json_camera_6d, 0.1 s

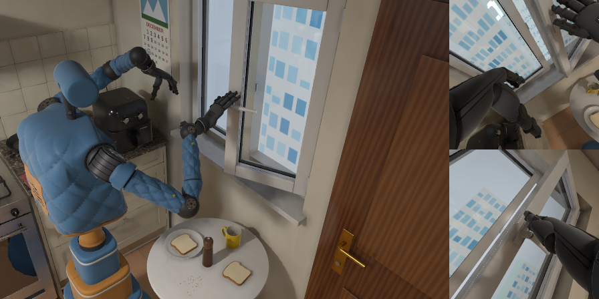R 9 -152 1675, 63 8 77, 40 -88 -23, 27, tips 58 103 74, 33 141 99, 6 153 102, -22 144 97. L -268 -245 1700, -5 83 55, -75 33 -57, 96, tips 17 13 122, 29 -106 123, 6 -107 125, -18 -107 121. Camera 2221, 5 -83 -55
{"right": {"position": [0.009, -0.152, 1.675], "rotation": [-0.666, -0.458, 0.589, 0.404, -0.885, -0.232], "gripper": 0.027, "thumb": [0.058, 0.103, 0.074], "index": [0.033, 0.141, 0.099], "middle": [0.006, 0.153, 0.102], "ring": [-0.022, 0.144, 0.097]}, "left": {"position": [-0.268, -0.245, 1.700], "rotation": [0.660, 0.439, -0.610, -0.750, 0.333, -0.571], "gripper": 0.096, "thumb": [0.017, 0.013, 0.122], "index": [0.029, -0.106, 0.123], "middle": [0.006, -0.107, 0.125], "ring": [-0.018, -0.107, 0.121]}}

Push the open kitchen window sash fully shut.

{"right": {"position": [0.021, -0.159, 1.686], "rotation": [-0.667, -0.459, 0.587, 0.402, -0.885, -0.234], "gripper": 0.027, "thumb": [0.058, 0.103, 0.074], "index": [0.033, 0.142, 0.098], "middle": [0.006, 0.153, 0.101], "ring": [-0.022, 0.144, 0.097]}, "left": {"position": [-0.268, -0.245, 1.699], "rotation": [0.659, 0.439, -0.611, -0.750, 0.334, -0.571], "gripper": 0.096, "thumb": [0.017, 0.013, 0.122], "index": [0.029, -0.106, 0.124], "middle": [0.006, -0.107, 0.125], "ring": [-0.018, -0.107, 0.121]}}
